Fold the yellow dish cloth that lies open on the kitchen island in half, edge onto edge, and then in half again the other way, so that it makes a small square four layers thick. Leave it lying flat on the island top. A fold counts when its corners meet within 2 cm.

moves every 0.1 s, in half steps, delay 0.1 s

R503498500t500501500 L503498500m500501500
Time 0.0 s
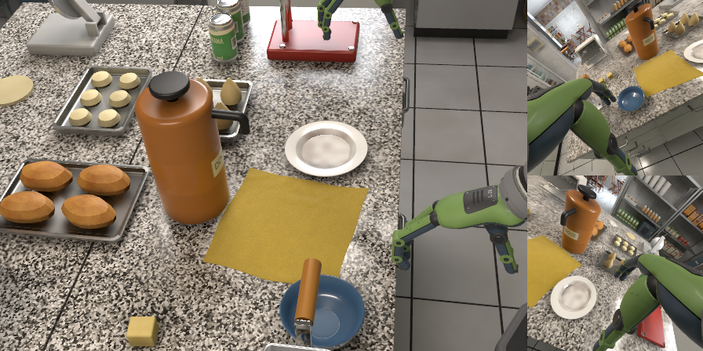C544 R539669516500600500402500517118t515472641i523610644m506610644e654582525 L556673379500600500598500483118t515527641i523390644m506390644e663574351

R500502492t500506502i500494500m500494500 L495502509t500495502i500506500m500506500
R494508480500502500500t500511502i500488500m500488500 L481508520500502500500t500489502i500512500m500512500
R487518464500504500500t500512504i500488500m500488500 L462516535500504500500t500489502i500512500m500512500
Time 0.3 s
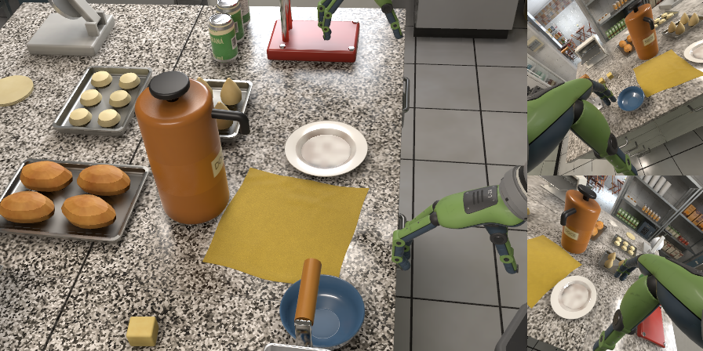C544 R539669516500600500402500518118t515474641i523609644m506609644e654582525 L556673379500600500598500483118t515527641i523391644m506391644e663574351

R481526453t500512501i500488500m500488500 L447522549499506499500t500491503i500512500m500512500
R478530444499506499500t500510500i500488500m500488500 L437526556t500491501i500512500m500512500
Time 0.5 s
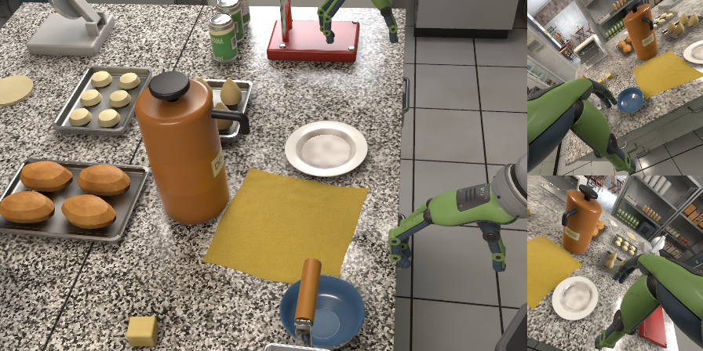C544 R538670514500600500402500518103t515482643i523600644m506600644e653582524 L553674381500600500598500482102t515518643i523400644m506400644e660575351

R478534441t500510499i500488500m500488500 L434528562499506499500t500491500i500512500m500512500
R477536440500506497500i500488500m500488500 L434528562t500495498i500512500m500512500
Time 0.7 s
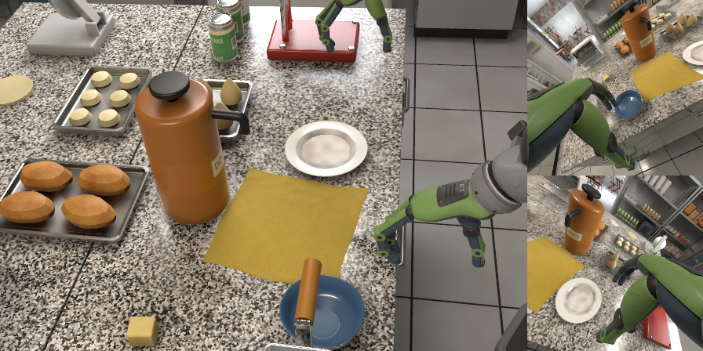C544 R536672510501600500402501519088t515490644i523593644m506593644e650583521 L548676386501600500598499480092t515514645i523407644m506407644e653576353

R478538441501506499500t500505501i500488500m500488500 L436530560501506499500t500498498i500512500m500512500
R477540440501506499500i500488500m500488500 L436532560500506500500i500512500m500512500
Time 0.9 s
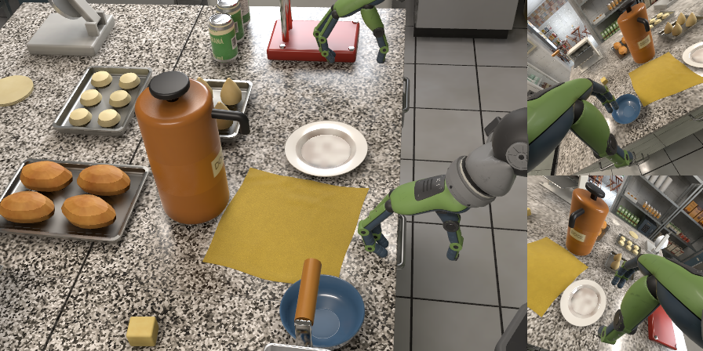C544 R534675505501600499402501521078t515493646i523585644m506586644e647584518 L543678391502600499598498479080t515510646i523415644m506415644e646577355

R478540441500506500500t500507499i500488500m500488500 L434534559500506500500t500492499i500512500m500512500
R478542441499506499500t500506500i500490500m500489500 L436536560500506500500t500489502i500510500m500510500
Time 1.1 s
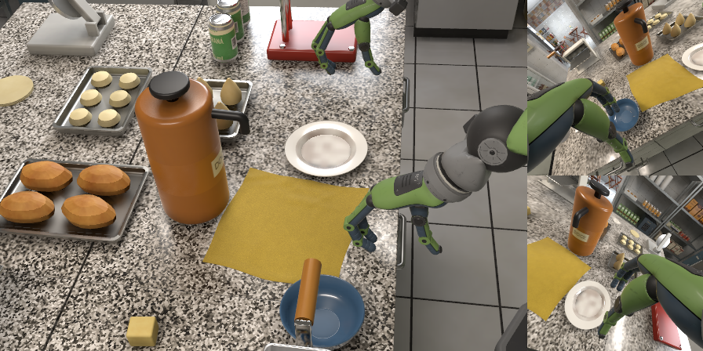C544 R532679500502600500403502523068t515495645i523578644m506578644e643586514 L537681396502600499597498477072t515510643i523422644m506422644e639579357

R480544443t500509501i500495500m500495500 L436536560t500488502i500505500m500505500
R480546443499506499500t500511501i500497500m500497500 L437538559500504500500t500488502i500503500m500503500
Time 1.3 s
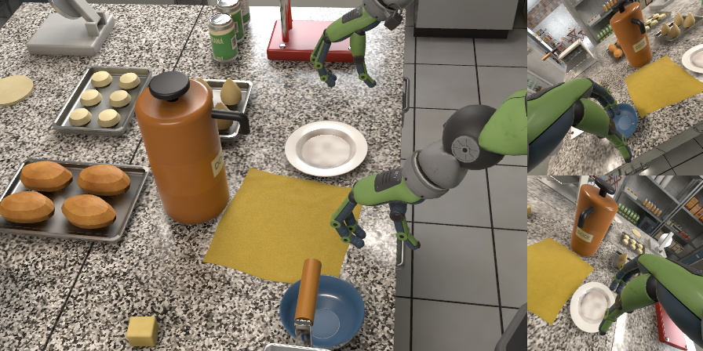C544 R530682495502600499403502524057t515498645i523570644m506571644e640587510 L532684401502600499597497476060t515504644i523430644m506429644e632582360

R480546443t500512501m500499500 L437540559500506500500t500488501
R478546444500506500500t500503501i500497500m500498500 L438542557499506499500t500499500
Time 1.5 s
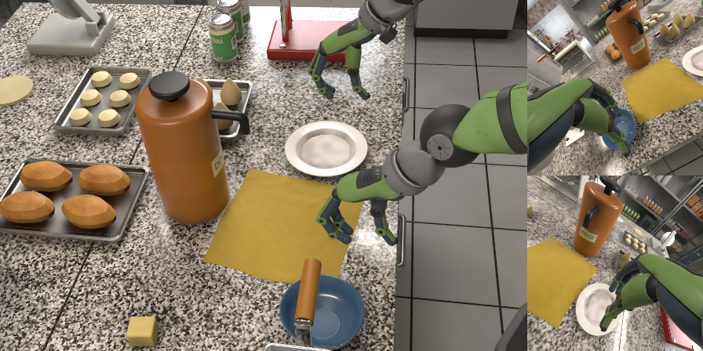C544 R528686491503600499403503526049t515505646i523568644m506569644e637590507 L527687405503600499597497475050t515497645i523431644m506431644e626585363

R478550444500506500500t500512502i499491498m500495499 L440544556499506499500t500492501i499507498m500504499
R478552444500506500500t500503500i500500499m500499500 L440546556500506500500t499497500i500501500m500501500
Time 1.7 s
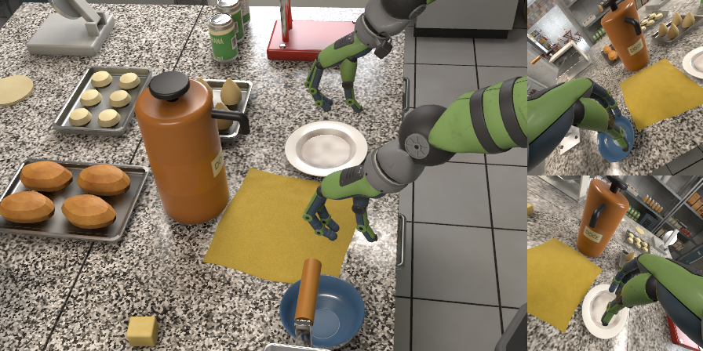C544 R526690486503600499404503527042t515511646i523567644m506568644e634592503 L522691410503600499596496473043t515491646i523432644m506432644e620588366

R480554446499506499500t500511501i500496499m500498499 L441548554500506500500t500495500i500499500
R481556447t500498499i501505501m500503500 L442552553500506500500t500496500i500499500m501500500
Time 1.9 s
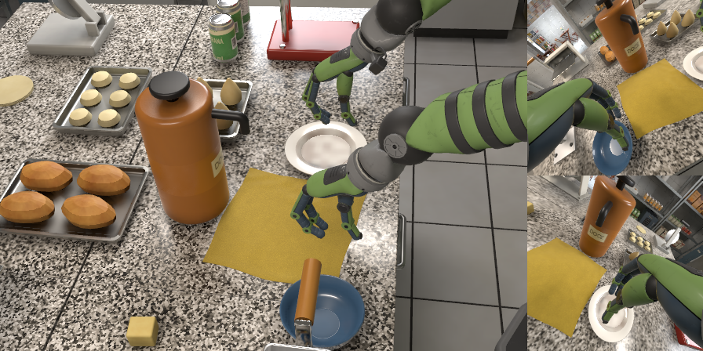C544 R524694482504600499404504529033t515516647i522562643m506565643e630595499 L517694415504600498596496471038t515488646i523436643m506434643e614592370

R481558450500506497500m500502500 L444556552500506500500t500498500i500498500m500499500
R484554455i500504501 L451554547
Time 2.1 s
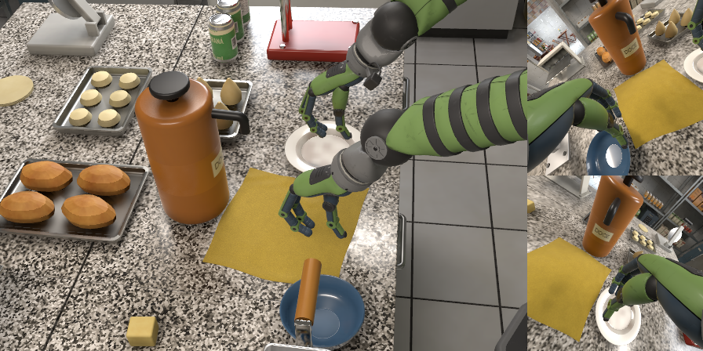C544 R522699477504600498405504530031t515518647i523563643m506565643e627598495 L512698419504600498595495470037t515486646i523434643m506434644e609596373

R487546464 L460546540500504500500
R493530475500502500500 L474532528t500501500
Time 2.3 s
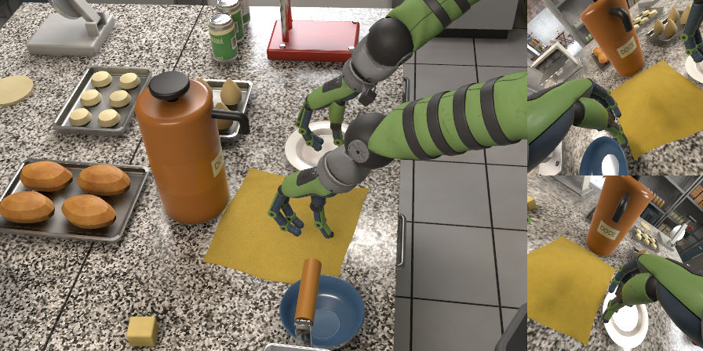C544 R520703473505600498405505532037t515515647i523567644m506567643e624601491 L507703423505600498595495468037t515485646i523433643m506433644e604601376

R498516487
hold
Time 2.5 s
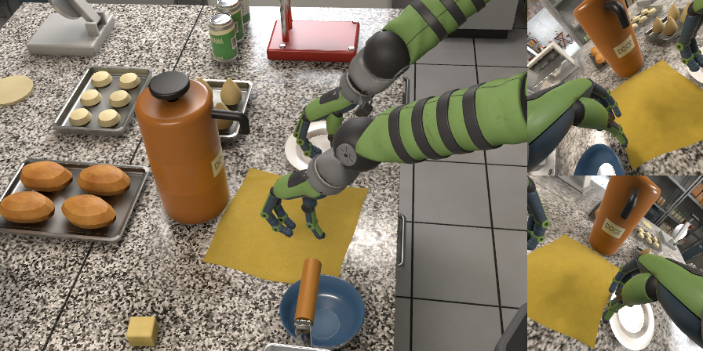C544 R519707471505600498405505532038t515514647i523567644m506567643e623604489 L504707426505600498594495468037t515485646i523433643m506433644e601605378

hold
R501498501
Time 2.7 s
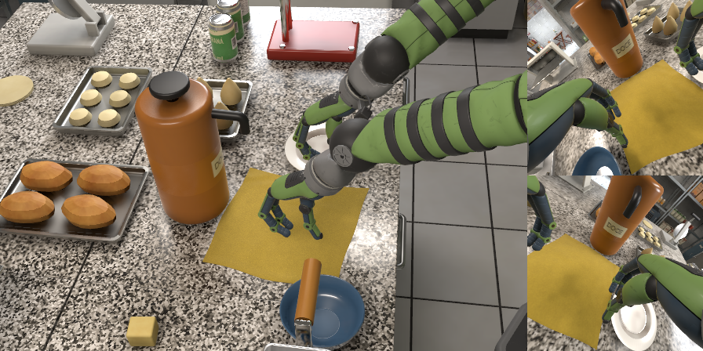C544 R519708470505600498406505532038t515514646i523567644m506567643e622604488 L504708426505600498594495467038t515486646i523433643m506433644e600606378

hold
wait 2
R504496501
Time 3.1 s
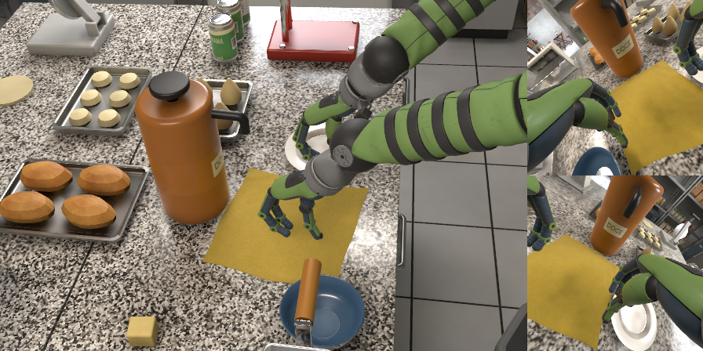C544 R519708470505600498406505532038t515514646i523567644m506567643e622604488 L504708426505600498594495467038t515486646i523433643m506433644e600606378

L504496501
hold
hold
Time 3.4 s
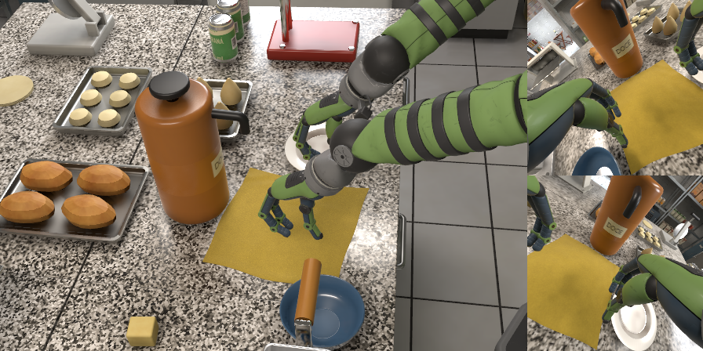C544 R519707470505600498406505532038t515514646i523567644m506567643e622604488 L504708426505600498594495467038t515486646i523433643m506433644e600606378

hold
R500500503 L499500501
R486510506 L485510505
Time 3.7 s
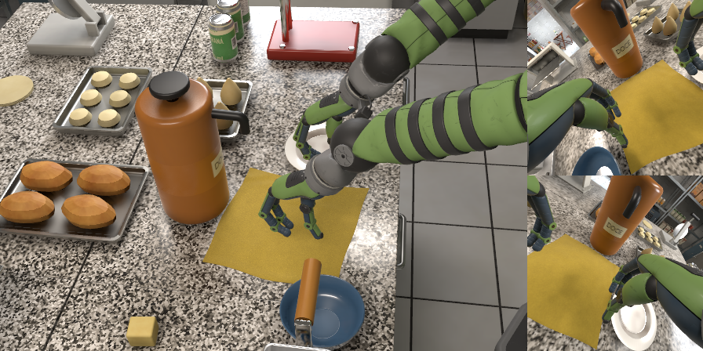C544 R519707470505600498406505532038t515514646i523567644m506567643e622604488 L504707426505600498594495467038t515486646i523433643m506433644e600606378

R469524512500502500500 L468524508
R451544517 L448544512
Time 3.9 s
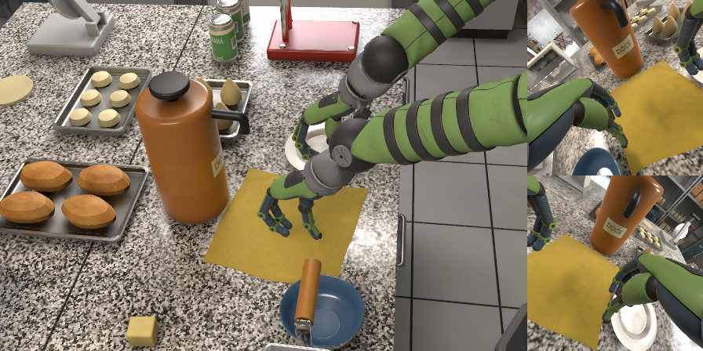C544 R518708470505600498406505533038t515514646i523567644m506567643e622605488 L503708427505600498594495467038t515486646i523433643m506433644e600606378

R441560519 L435558514500502500500
R443574518 L438574514
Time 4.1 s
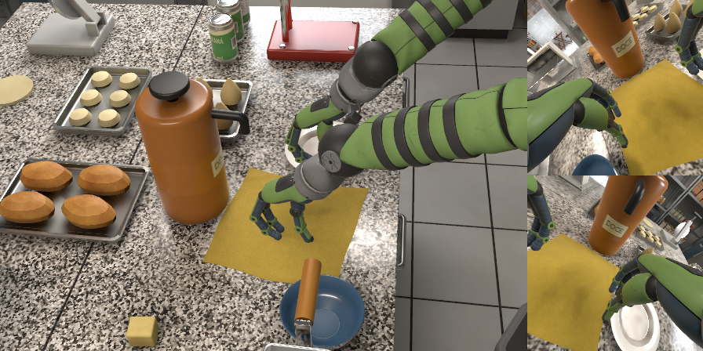C544 R514712472505600498406506533038t515514646i523567644m506567643e619608489 L498712428505600498594495467038t515486646i523433643m506433644e597610380

R451582514 L448582512
R468576511 L465576508
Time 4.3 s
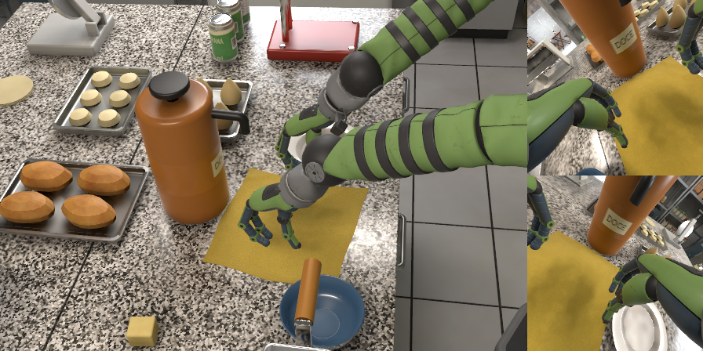C544 R509718474506600499406506533038t515514646i523567644m506567643e615615489 L493718429506600498594494467038t515486646i523433643m506433644e592617381

R482564508 L479562505
R493546504 L492544503
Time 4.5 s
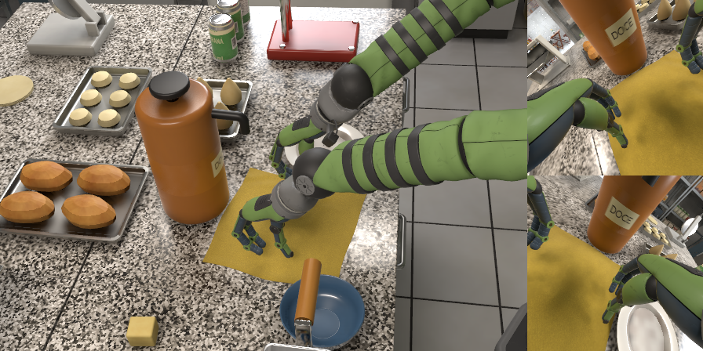C544 R506725474506600498406506533038t515514646i523567644m506567643e611621489 L490725430506600498594494466038t515486646i523433643m506433644e588624383

R499532501 L499530501
L501518501
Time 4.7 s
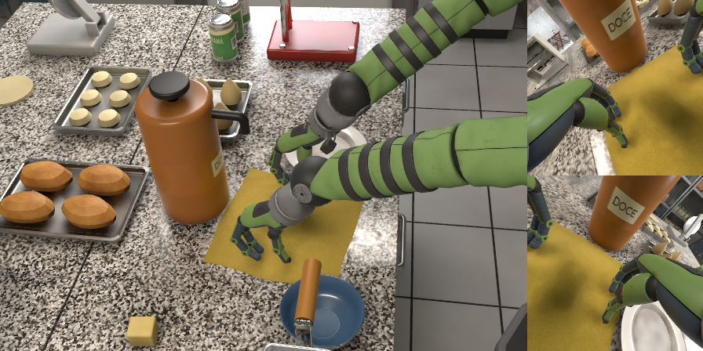C544 R505728475506600498406506533038t515514646i523567644m506567643e609624488 L489728430505600498594494466038t515486646i523433643m506433644e587627384

hold
hold
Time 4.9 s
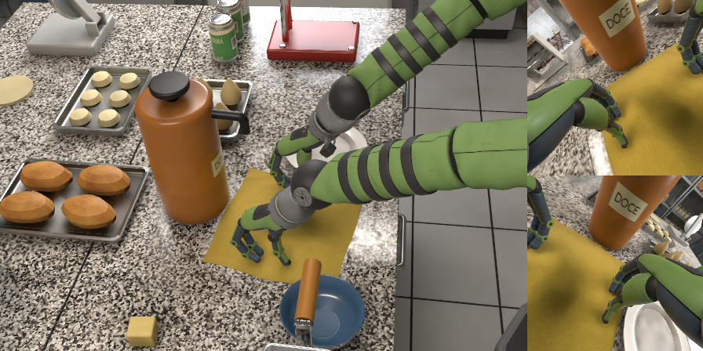C544 R505730474505600498406505533038t515514646i523567644m506567643e609625488 L489730430505600498594495466038t515486646i523433643m506433643e586628384

R501502501
R501504501t500503500i500498500m500498500 Lt500497500i500501501m500502500
Rt500505500i500496500m500496500 Lt500495500i500503500m500505500
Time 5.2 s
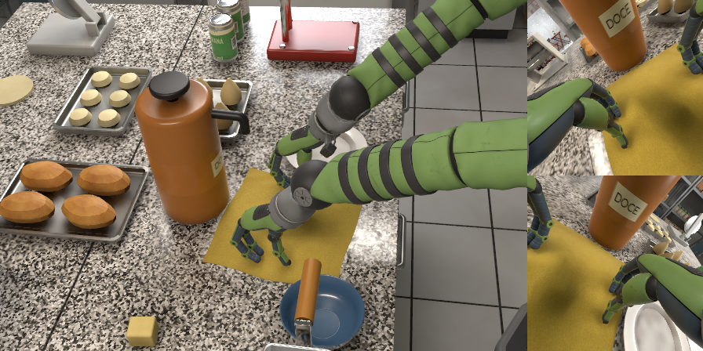C544 R505730474505600498406505533038t515514646i523567644m506567643e609626488 L489730430505600498594495466038t515486646i523433643m506433643e586628384

Ri500496500m500496500 Li500504500
Rt500505500i500496500m500496500 Lt500495500i500504500m500505500
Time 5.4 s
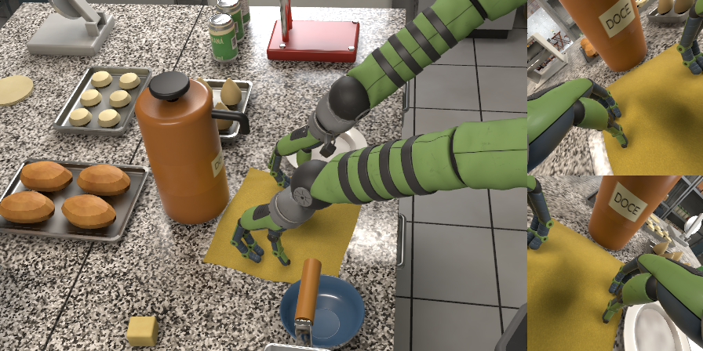C544 R505730475505600498406505533035t515516646i523565643m506566643e609626488 L489730430505600498594495466035t515484646i523434644m506435643e586628384

Rt500505500i500496500m500496500 Lt500495500i500504500m500505500
Rt500505500i500496500m500496500 Lt500495500i500504500
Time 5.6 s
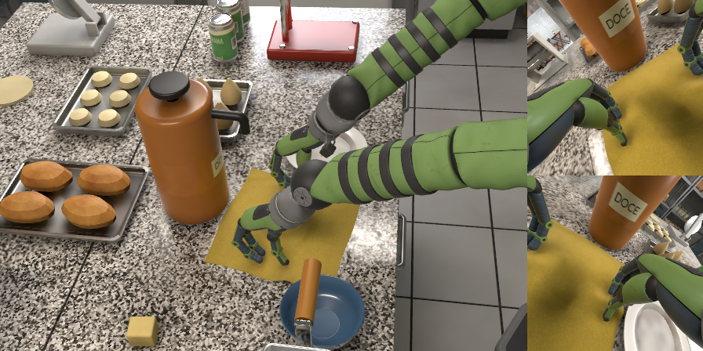C544 R505730474505600498406505533030t515518647i523562643m506563643e609626488 L489730430505600498594495466030t515482647i523437643m506438643e586628384

Rt500505500i500496500m500496500 Lt500495500i500504500m500505500
Rt500505500i500496500m500496500 Lt500495500i500504500m500505500
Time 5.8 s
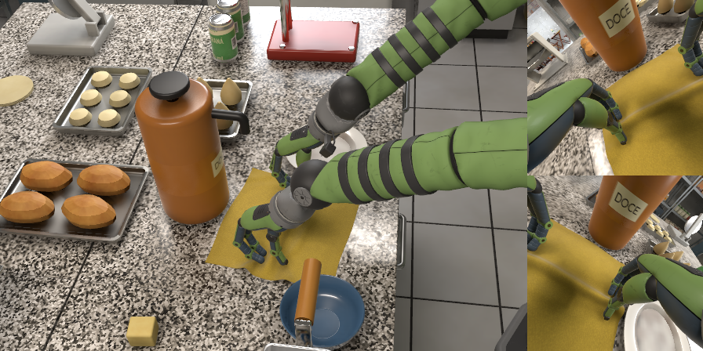C544 R505730474505600498406505533025t515520647i523560644m506560643e609626488 L489730430505600498594495467025t515480647i523439643m506441643e586628384

Rt500505500i500496500m500496500 Lt500495500i500504500
Rt500505500i500496500m500496500 Lt500495500i500504500m500505500
